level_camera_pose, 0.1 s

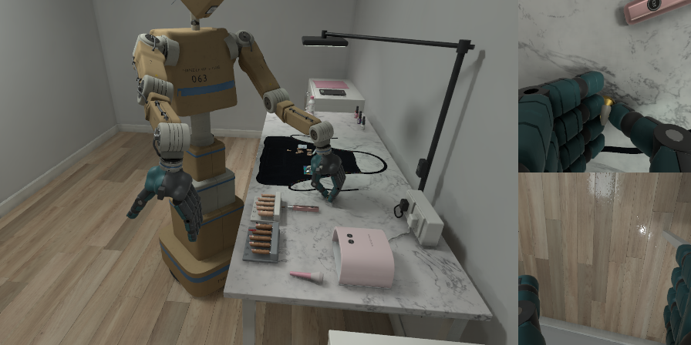R -266 563 763, -21 98 4, 98 21 -5, 156, tips 0 -96 181, 43 93 184, 14 93 184, -14 93 184, -43 93 184. L 309 701 1151, 22 97 -10, -89 24 38, 3, tips 0 18 180, 43 -11 184, 14 -11 184, -14 -11 184, -43 -11 184. Camera 1487, 1 47 88, 100 -2 0
R434641441479598504598521495156t500500500i500500500m500500500r500500500l500500500 L577675538522597490411524538003t500500500i500500500m500500500r500500500l500500500

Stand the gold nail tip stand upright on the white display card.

L576671538522597490411524538000t500487494i500505497m500504497r500504497l500505497
